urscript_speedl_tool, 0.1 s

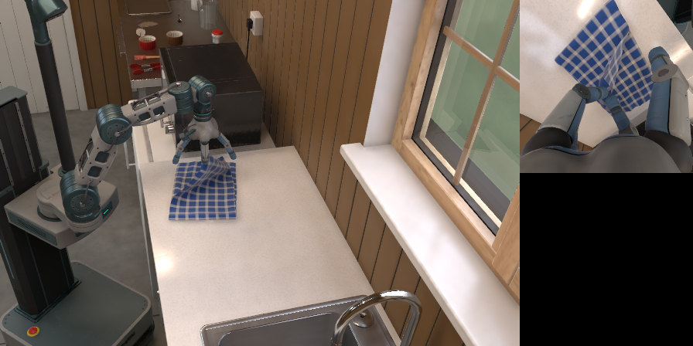R -137 1087 1476, 2 100 -2, -17 2 99, 0, tips 0 -9 158, 97 0 156, 0 10 158, -98 0 156. Camera 1250, 3 61 79, 100 -5 0

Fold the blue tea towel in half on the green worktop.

speedl(in_tool([-0.073, -0.177, -0.037, 0.13, -0.11, -0.01]), a=5)
rq_move(255)
set_thumb([0.000, 0.000, 0.000])
set_index([0.000, 0.000, 0.000])
set_middle([0.000, 0.000, 0.000])
set_ring([0.000, 0.000, 0.000])
